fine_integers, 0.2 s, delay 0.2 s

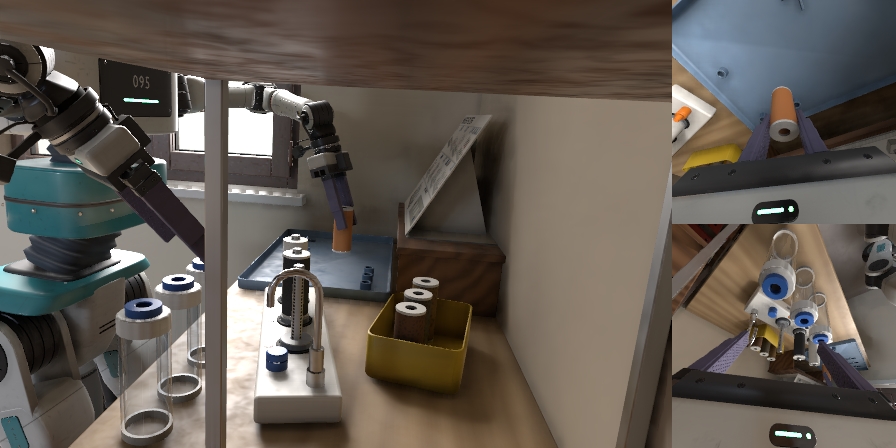R 396 -274 219, 39 51 -76, -79 61 0, 128. L 465 320 133, 34 -8 -94, 21 98 0, 44. Base. Camera 707 -806 381, -23 95 -21, 97 24 5
39637,-27361,21877,-10987,22278,4019,12783,46466,31977,13258,3000,27718,-570,4371,0,0,0

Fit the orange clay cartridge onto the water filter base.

39621,-27365,21880,-10986,22278,4017,12783,46557,31106,21628,3078,27759,-556,3874,0,0,3
